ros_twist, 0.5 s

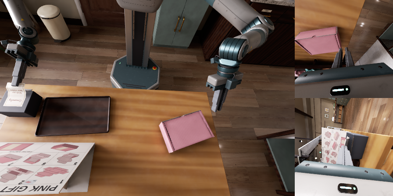R 654 -481 908, 97 10 -21, -21 -2 -98, 0. L 662 434 957, 48 21 -85, -41 91 0, 12. Base. Camera 919 86 1482, -44 5 -90, -10 99 11

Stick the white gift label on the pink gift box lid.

right_twist: {linear: {x: 0.011, y: 0.001, z: 0.022}, angular: {x: 0.00, y: 0.02, z: -0.01}}
right_gripper: {position: 0.004}
left_twist: {linear: {x: 0.000, y: 0.000, z: 0.000}, angular: {x: 0.00, y: 0.00, z: 0.00}}
left_gripper: {position: 0.012}
cmd_vel: {linear: {x: 0.000, y: 0.000}, angular: {z: 0.000}}
